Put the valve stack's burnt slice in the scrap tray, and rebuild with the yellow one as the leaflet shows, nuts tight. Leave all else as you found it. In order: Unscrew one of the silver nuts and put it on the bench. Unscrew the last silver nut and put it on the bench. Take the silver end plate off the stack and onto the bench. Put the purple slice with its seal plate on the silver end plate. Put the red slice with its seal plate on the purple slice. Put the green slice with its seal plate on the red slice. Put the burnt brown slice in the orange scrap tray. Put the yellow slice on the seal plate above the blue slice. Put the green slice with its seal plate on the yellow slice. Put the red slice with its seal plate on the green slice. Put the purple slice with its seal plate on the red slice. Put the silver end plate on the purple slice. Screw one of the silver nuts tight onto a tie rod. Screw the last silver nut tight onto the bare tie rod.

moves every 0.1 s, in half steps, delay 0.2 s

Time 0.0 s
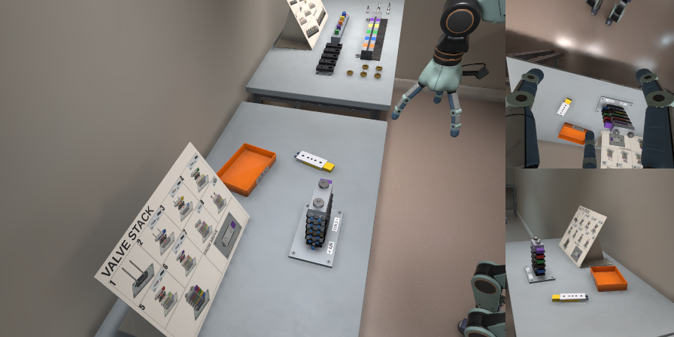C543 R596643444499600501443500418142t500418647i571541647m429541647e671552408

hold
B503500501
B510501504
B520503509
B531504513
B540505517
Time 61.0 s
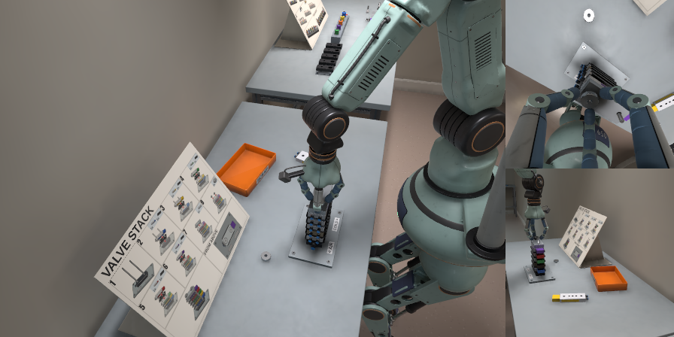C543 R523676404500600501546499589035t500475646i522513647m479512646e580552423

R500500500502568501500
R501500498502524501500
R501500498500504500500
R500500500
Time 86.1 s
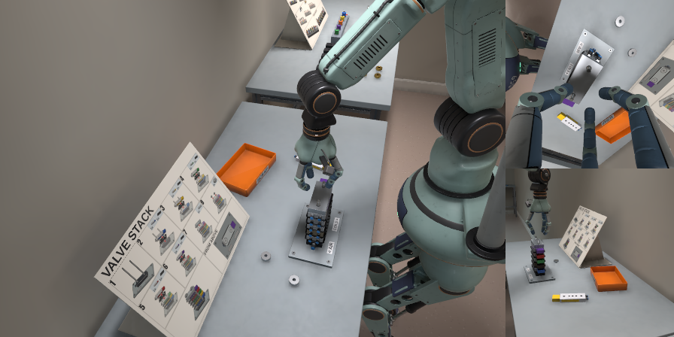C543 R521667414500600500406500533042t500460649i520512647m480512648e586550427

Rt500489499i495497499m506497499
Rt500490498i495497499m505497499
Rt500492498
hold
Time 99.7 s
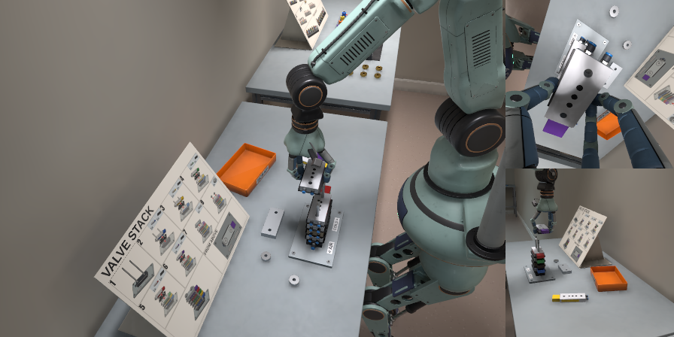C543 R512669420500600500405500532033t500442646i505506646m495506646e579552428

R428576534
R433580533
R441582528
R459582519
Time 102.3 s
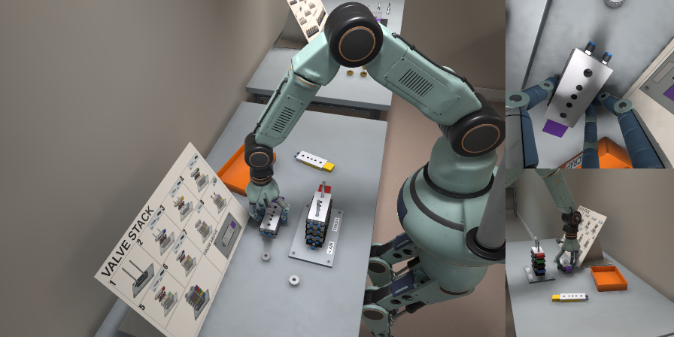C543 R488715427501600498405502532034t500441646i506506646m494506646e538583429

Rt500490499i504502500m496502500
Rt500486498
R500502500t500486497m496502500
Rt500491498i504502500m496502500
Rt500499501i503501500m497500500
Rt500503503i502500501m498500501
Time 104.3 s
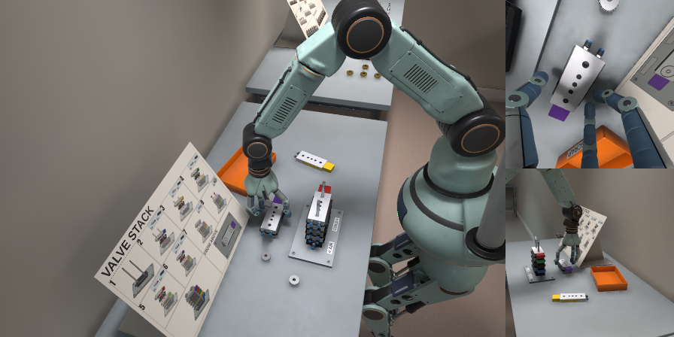C543 R488704428501600498405501532052t500425647i512507647m488507647e545575430

R508398496
R527402490
R548414483
R572434477502502501500
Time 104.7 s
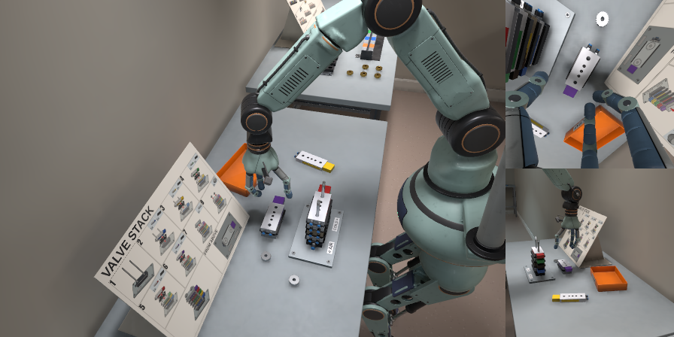C543 R489682427501600498405501532052t500425647i512507647m488507647e558563429

R589454470
R597482467
R589508470501500498500
R568540477
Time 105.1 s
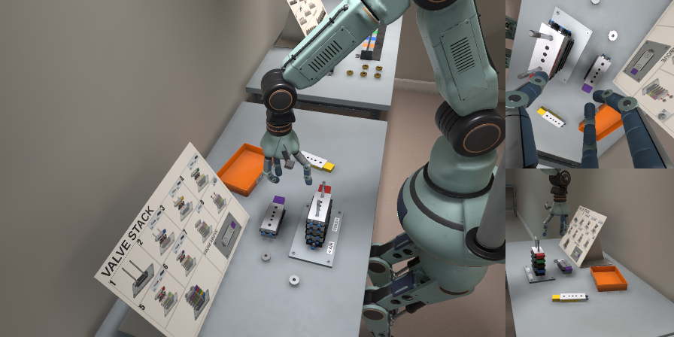C543 R506669421499600499406500533052t500425647i512507647m488507647e576553428

R547568483501500498500
R524580492
R509574499
R502560501
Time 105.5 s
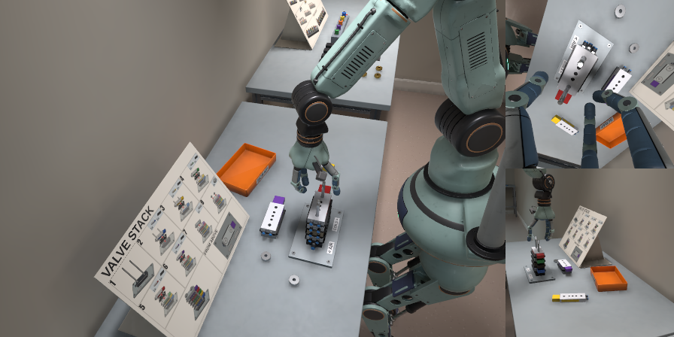C543 R519680417500600500406500533052t500425647i512507647m488507647e575554426

R500546500
R500532500
R500524500
R500512500
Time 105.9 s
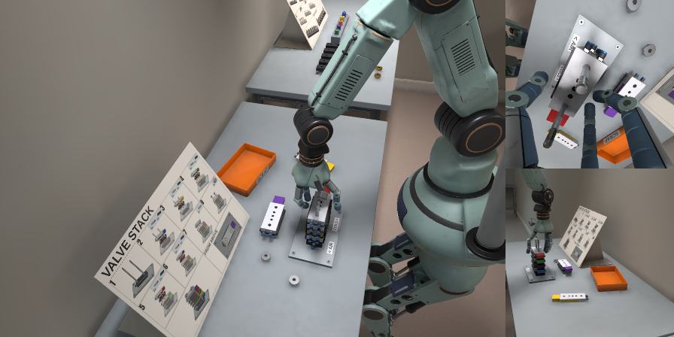C543 R519692417501600500406501533052t500425647i512507647m488507647e566558425

hold
hold
hold
hold
hold
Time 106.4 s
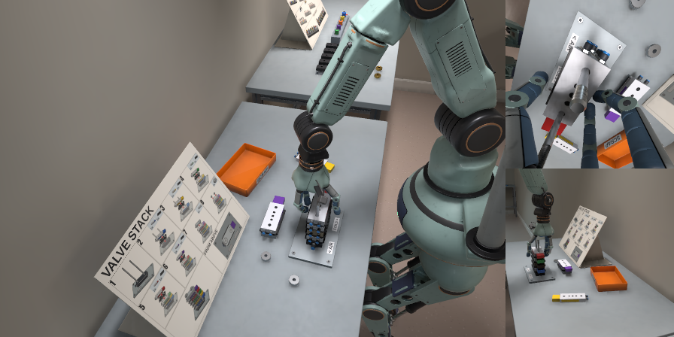C543 R519694417500600500406500533052t500425647i512507647m488507647e565559425

hold
Rt500516500i495497500m505497500
R501500498502500501500
Rt500514500i495497500m505497500
R502500501t500504500i495497500
R502500501t500514500i488492492m512492492
Rt500525498i477486481m523486482
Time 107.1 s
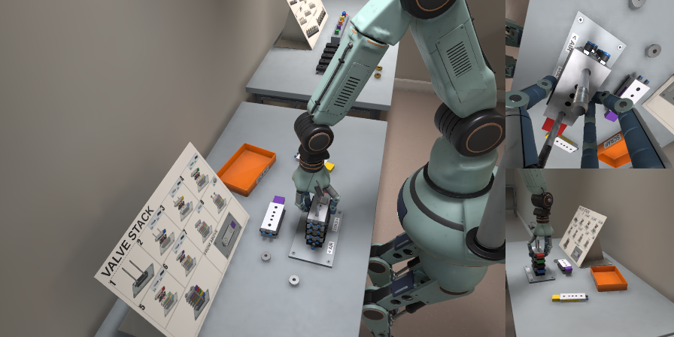C543 R520694416500600500406500533038t500438647i508505648m492505648e565559425

R503500499t500534495i471482471m529482472
R503500499i472482474m528482474
Rt500532496m528483475
hold
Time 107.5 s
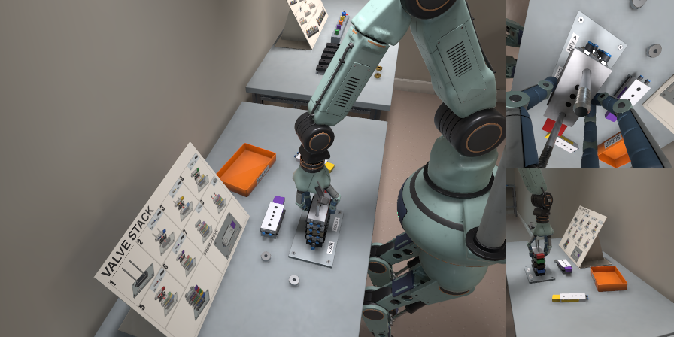C543 R520694416500600500406500533033t500441646i505505646m495504646e566559425

hold
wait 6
R502488501
R502474501
R501456498
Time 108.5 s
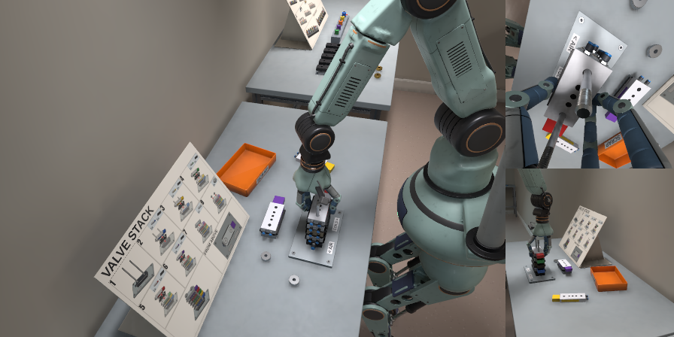C543 R520693416500600500406500533032t500441646i505505646m495505646e566558425

R501440498
R500430500
R499426502
R498426499
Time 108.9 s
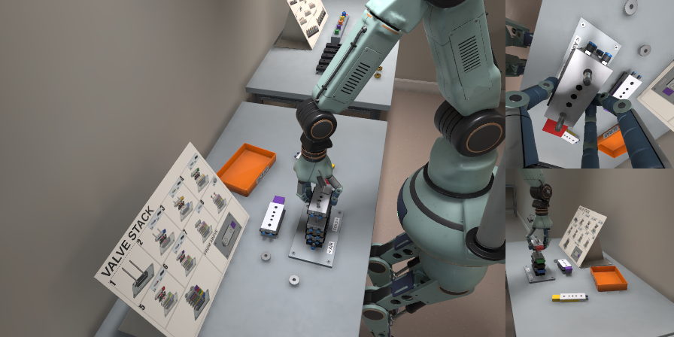C543 R520681416500600500406500533033t500441646i505505646m495505646e576553426

R497428501
R488442504
R477464511
R462502518
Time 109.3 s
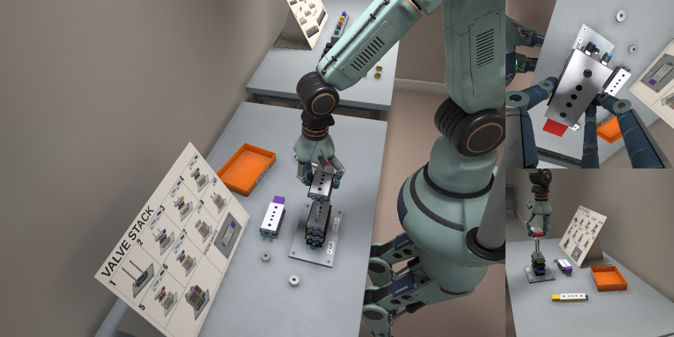C543 R519667417500600500406499533032t500441646i505505646m495505646e586550427

R447534524500498500500
R434560530
R428572534
R428578536
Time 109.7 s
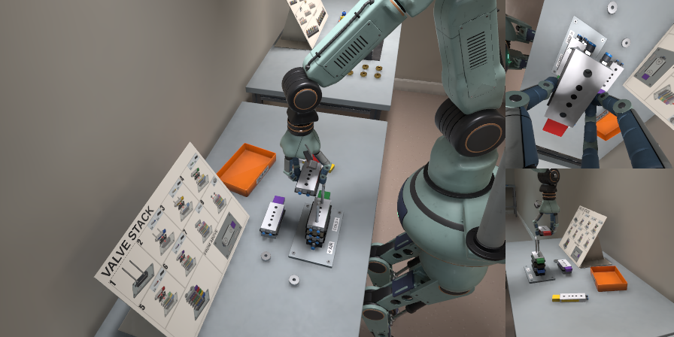C543 R507674423500600500405500532032t500441646i505505646m495505646e575554428

R431576533
R439576529
R451570523499498502500
R472556513
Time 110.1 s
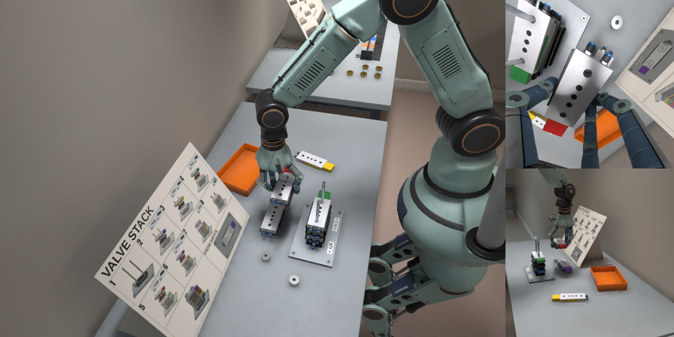C543 R494689429501600500405500532032t500441646i505505646m495505646e555565430

R490540505
R497520501
hold
hold
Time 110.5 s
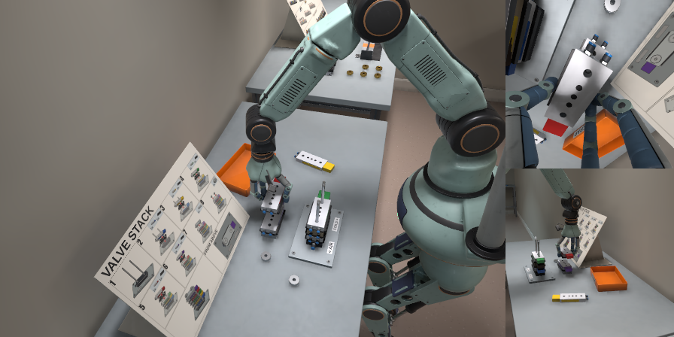C543 R490698431500600500405500531032t500441646i505505646m495505646e548572431

hold
hold
R498508493t500528497i475484478m524484479
R496520488501502498500t500526498i478485481m522485482
R493534485499502496500t500524498i479486483m521486483
